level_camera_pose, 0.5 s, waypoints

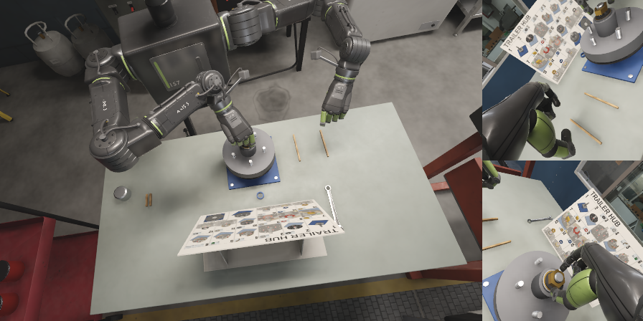R -67 714 385, 3 100 0, 58 -1 -81, 20, tips 16 23 124, 16 73 125, 6 44 64, -10 42 57, -22 41 51. L 208 745 476, 1 100 0, 39 0 92, 27, tips 16 -18 107, 16 -76 108, 7 -43 74, -10 -40 66, -21 -39 60. Base. Camera 1761, -10 91 40, 99 11 0
R483678346503600500558499419020t500500500i500500500m500500500r500500500l500500500 L552686369501600500539500592027t500500500i500500500m500500500r500500500l500500500 B500500500

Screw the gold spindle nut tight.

R483678347503600500559499419024t500495500i499502500m500499510r500498508l500498507 L552686369501600500539500592028m500500499
